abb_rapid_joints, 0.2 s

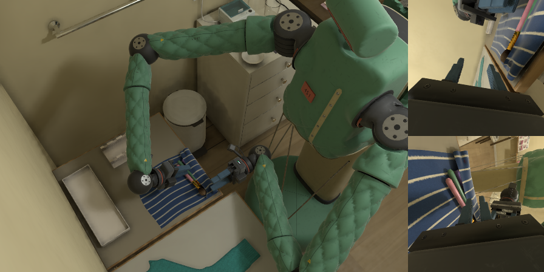R joints 76 40 -99 98 -52 105 -29, 581 -162 854, -87 0 -49, -49 0 87, 16. L joints 60 22 -112 131 -41 -116 5, 530 -41 884, 100 1 -1, -1 0 -100, 54. Torso joints 677. Base. Camera 908 455 2224, -29 -44 -85, -84 55 0
T_ROB_R: MoveAbsJ [75.8,39.9,-99.5,98.3,-51.7,104.9,-29.3], vmax, fine, tool0;
T_ROB_R: g_MoveTo 16.1;
T_ROB_L: MoveAbsJ [59.6,22.4,-112.3,130.6,-41.2,-116.2,5.1], vmax, fine, tool0;
T_ROB_L: g_MoveTo 54.0;
Set_torso [677.0];
Set_base [0.0,0.0,0.0];

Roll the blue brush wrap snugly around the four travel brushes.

T_ROB_R: MoveAbsJ [77.2,41.7,-99.1,103.1,-57.6,100.2,-27.8], vmax, fine, tool0;
T_ROB_R: g_MoveTo 24.1;
T_ROB_L: MoveAbsJ [57.5,22.6,-111.1,131.3,-42.0,-116.0,3.6], vmax, fine, tool0;
T_ROB_L: g_MoveTo 49.9;
